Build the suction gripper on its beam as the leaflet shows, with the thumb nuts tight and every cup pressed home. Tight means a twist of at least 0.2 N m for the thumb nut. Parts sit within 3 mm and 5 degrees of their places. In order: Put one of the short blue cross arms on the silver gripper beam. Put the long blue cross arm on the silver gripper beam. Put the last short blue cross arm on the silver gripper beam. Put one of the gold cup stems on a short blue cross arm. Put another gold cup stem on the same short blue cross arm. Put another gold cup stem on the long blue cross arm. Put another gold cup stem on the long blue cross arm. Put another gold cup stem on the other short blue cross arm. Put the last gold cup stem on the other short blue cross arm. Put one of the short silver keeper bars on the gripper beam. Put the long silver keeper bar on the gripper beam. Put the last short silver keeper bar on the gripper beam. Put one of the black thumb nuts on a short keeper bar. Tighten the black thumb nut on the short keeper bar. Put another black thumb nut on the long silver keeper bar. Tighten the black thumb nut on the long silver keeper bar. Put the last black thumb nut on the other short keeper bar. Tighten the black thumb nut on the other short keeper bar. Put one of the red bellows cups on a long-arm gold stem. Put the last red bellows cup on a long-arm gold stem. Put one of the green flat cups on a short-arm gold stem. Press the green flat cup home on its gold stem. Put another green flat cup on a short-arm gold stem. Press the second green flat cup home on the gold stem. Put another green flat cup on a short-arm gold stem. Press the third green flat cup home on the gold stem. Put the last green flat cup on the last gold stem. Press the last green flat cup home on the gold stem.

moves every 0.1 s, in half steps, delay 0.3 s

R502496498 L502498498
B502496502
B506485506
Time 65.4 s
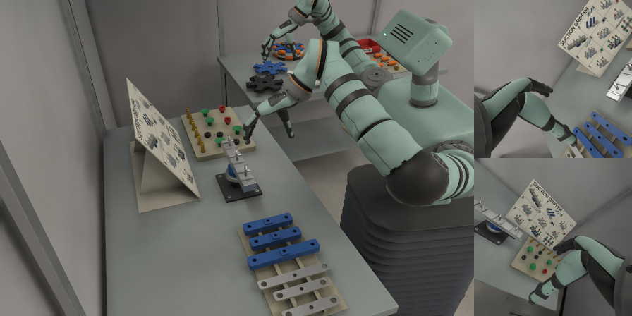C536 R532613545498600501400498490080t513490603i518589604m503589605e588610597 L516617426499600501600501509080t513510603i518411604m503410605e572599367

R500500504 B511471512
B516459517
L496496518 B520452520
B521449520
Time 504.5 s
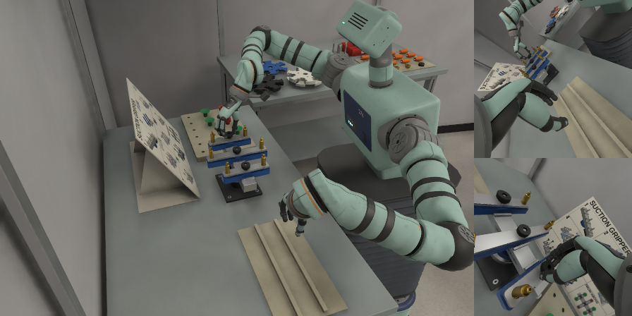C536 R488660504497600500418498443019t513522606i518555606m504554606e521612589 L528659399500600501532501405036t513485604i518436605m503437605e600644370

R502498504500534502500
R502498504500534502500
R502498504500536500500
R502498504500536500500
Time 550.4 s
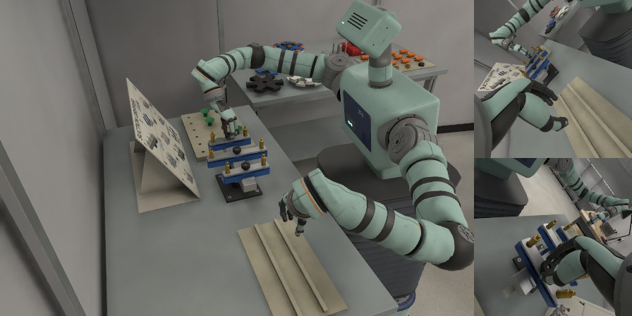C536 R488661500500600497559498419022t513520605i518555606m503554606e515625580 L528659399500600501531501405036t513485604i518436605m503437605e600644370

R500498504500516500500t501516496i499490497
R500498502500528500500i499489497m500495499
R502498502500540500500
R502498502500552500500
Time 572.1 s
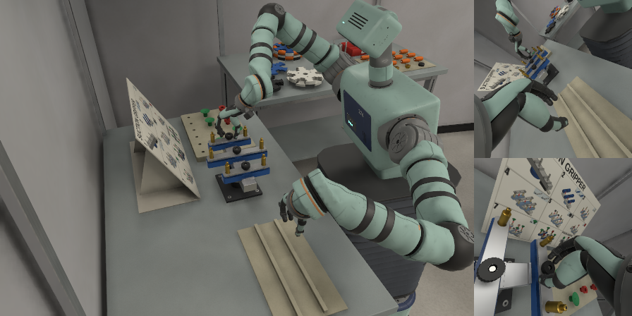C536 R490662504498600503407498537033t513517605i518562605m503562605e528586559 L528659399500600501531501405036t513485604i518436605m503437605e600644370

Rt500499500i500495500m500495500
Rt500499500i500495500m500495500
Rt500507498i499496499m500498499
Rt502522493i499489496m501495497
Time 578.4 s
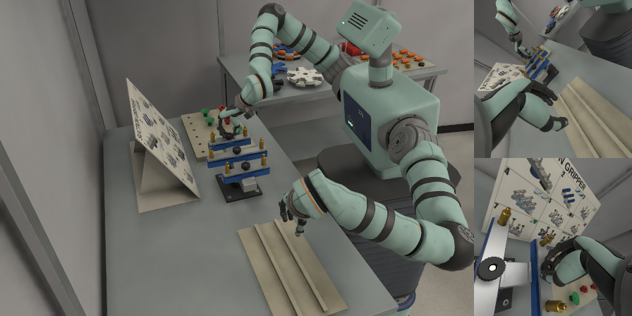C536 R490662504499600502407498537015t514524604i524551604m504554605e528586560 L528659399500600501531501405036t513485604i518436605m503437605e600644370

Rm502486494
R500496506500508500500
R500498506500522500500t504532484m502484493
R500498506500530500500
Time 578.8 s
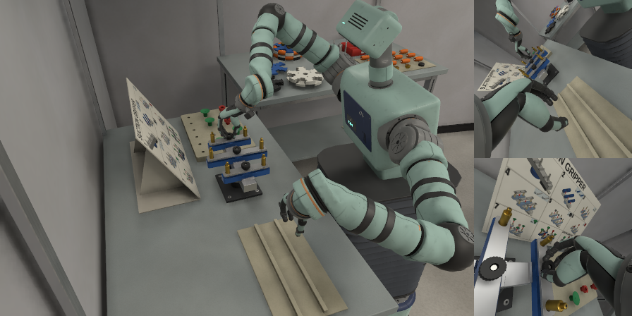C536 R491662504499600502407498537012t513525604i526547603m502554605e528586560 L528659399500600502532501405036t513485604i518436605m503437605e600644370

R500498506500534500500
R500498508500534500500
R502498508500534500500t509532484i492486493m503483492
R502498510500536502500
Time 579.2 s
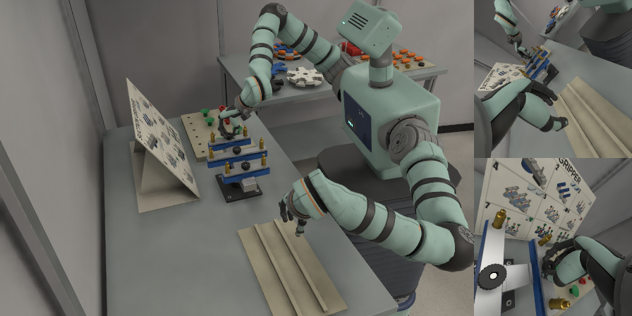C536 R491662504499600502413498549012t511526604i525547603m502555606e529585555 L528659399500600502532501405036t513485604i518436605m503437605e600644370

R502498510500536500500
R502498508500528500500t512532484i492484491
hold
Rt515532484
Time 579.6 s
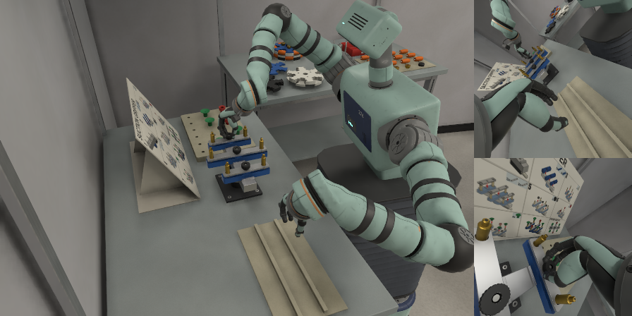C536 R491662503499600503431498572013t508526603i525546603m505556606e532584546 L528659399500600502532501405036t513485604i518436605m503437605e600644370

Rt516532484i495484492m499480491
Rt517533483i497485492
Rt509518494i497492496m499490496
Rt497500500i496501500m499500500
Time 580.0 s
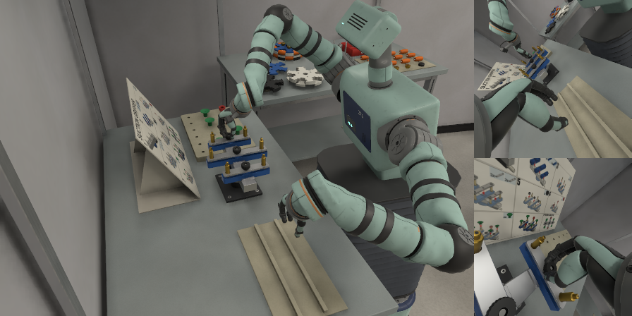C536 R491662503499600503437497578014t506525603i520548604m506557606e532583544 L528659399500600502532502405036t513485604i518436605m503437605e600644370

Rt496499499i495502500m500501500
Rt498499500i498501500m500502500
Rt500499500i499501500m500502500
Rt500499500i499502500m500503500
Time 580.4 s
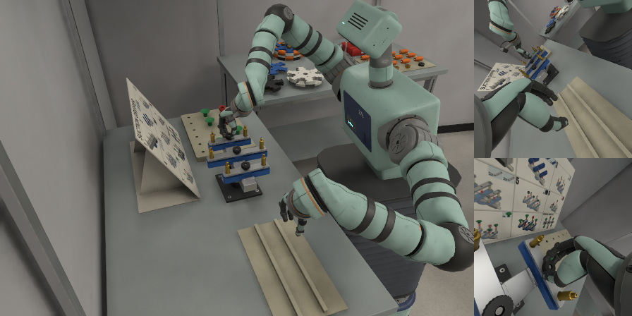C536 R491662503499600503437498578017t507524604i523549604m506558606e532583545 L528659399500600502531501405036t513485604i518436605m503437605e600644370

Rt503493500i499508500m499507499
Rt505492500i497510500m499504499
Rt506495500i497511500m498501499
Rt504499501i497505501
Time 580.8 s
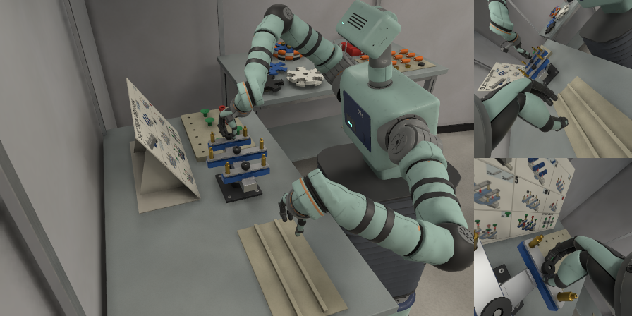C536 R491662504499600503437498578022t506521604i522553605m506560606e532583545 L528658399500600501531501405036t513485604i518436605m503437605e600644370

Ri498501501m499498500
hold
Rt500501500i500498500
Ri500499500
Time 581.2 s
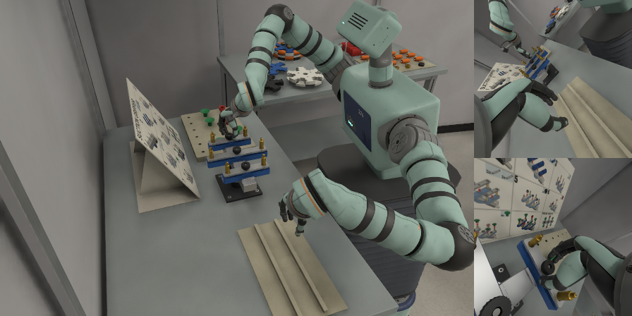C536 R492662504500600503438498578035t512515604i518564605m504563605e532584544 L528659399500600502531501405036t513485604i518436605m503437605e600644370

hold
R502498502500498500500
R502498504500492500500
R502496504500484500500
R502496504500476500500
R502496506498472500500
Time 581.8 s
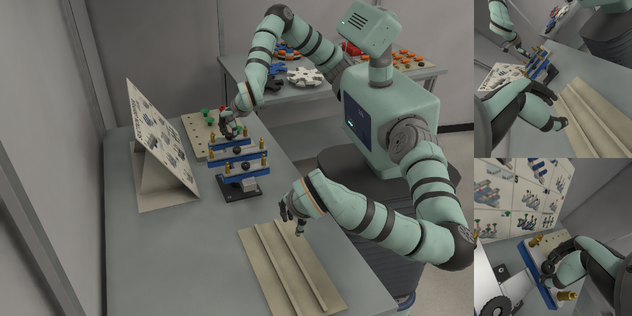C536 R492662504500600503437498578033t512516605i518562605m504562605e532584544 L528659399500600501531501405036t513485604i518436605m503437605e600644370

R504496506500472500500
R504498504500472500500
R502498504500472500500
R502498504500474500500
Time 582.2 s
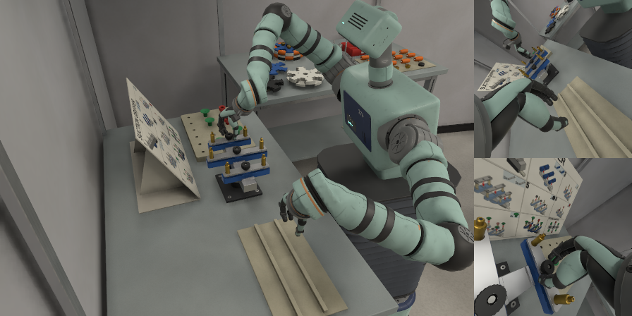C536 R491662505499600503425498566033t512516605i518562605m504562605e531583550 L528659399500600502531501405036t513485604i518436605m503437605e600644370

R502496504500480500500
R502496504498488500500
hold
R502498502500500500500
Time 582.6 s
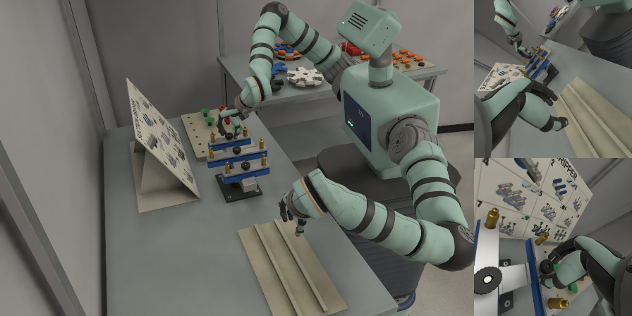C536 R491662505499600503412497547033t512516605i518562605m504562605e529584557 L528659399500600502531501405036t513485604i518436605m503437605e600644370

hold
hold
hold
R502496504t505506500i500494500m500494500
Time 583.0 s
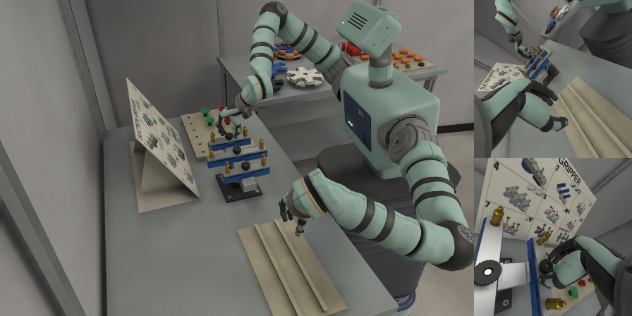C536 R491662505499600502410498544033t512516605i518562605m504562605e529585558 L528659399500600501531501405036t513485604i518436605m503437605e600644370

Rt505518499i501490500m500488498
Rt506528493i500483495m500484493
Rt505530489i500483494m500484492
Rt505531486i499483494m500485491
Rt506531486i499483494m501485491
